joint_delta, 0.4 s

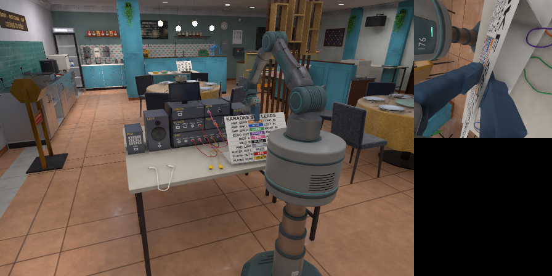R joints -6 47 95 1 69 91, 487 52 1027, -52 -3 -85, 85 6 -52, 2. Torso joints 337. Base. Camera -981 653 1511, 92 -17 -36, -19 -98 -1

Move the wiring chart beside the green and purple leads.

R500517460502517505498 B500500500
